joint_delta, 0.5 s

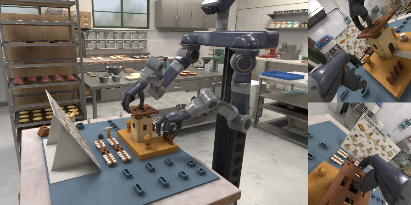R joints -1 50 -42 91 8 -100 44, 538 1 1098, 0 0 -100, 100 0 0, 42, tips 16 20 124, 23 77 125, 6 77 125, -10 43 56, -22 42 51. L joints -40 -1 50 119 31 -71 -32, 459 169 1022, 28 -13 -95, -86 40 -31, 48, tips 14 -15 124, 24 -78 125, 6 -78 125, -10 -40 66, -21 -39 60. Torso joints 706. Base. Camera 954 981 1448, -45 -85 -28, -88 47 1

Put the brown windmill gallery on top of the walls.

R502492498501496507500485t501523494i499488498m500489497r499500500l501499501 L500500500500500500500499t500500500i500500500m500500500r500500500l500500500 B500500500
